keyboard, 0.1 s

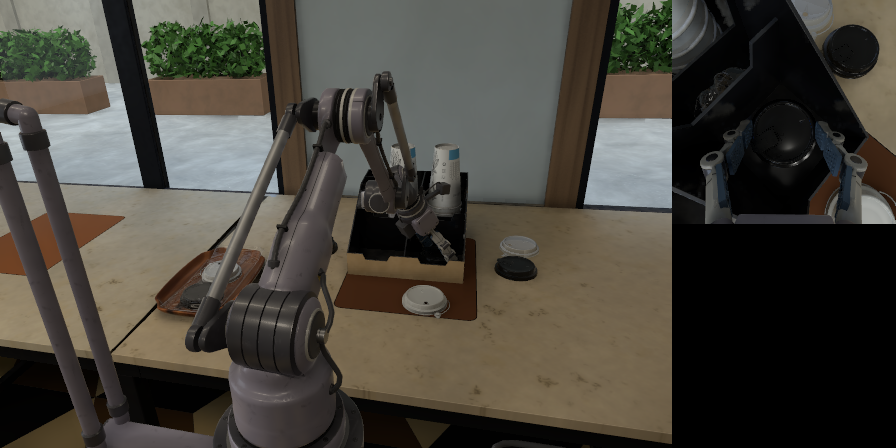R 213 553 1014, 46 85 23, 45 0 -89, 79. Camera 593, -2 42 91, 100 5 0

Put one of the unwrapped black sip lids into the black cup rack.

> f4 x6
